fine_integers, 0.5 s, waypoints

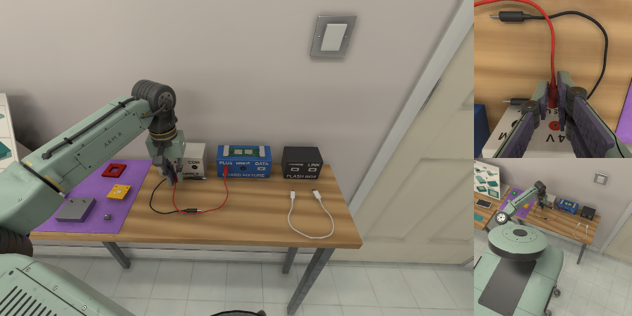R 680 179 57, 0 0 -100, -1 100 0, 10. Base. Head 0 41. Camera 240 0 516, 75 0 -66, 0 -100 0
67954,17877,5739,189,-31394,45,1021,0,0,0,-2,7210

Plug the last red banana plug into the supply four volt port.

68420,18521,5474,-178,-31389,55,0,2,10,0,-18,7208
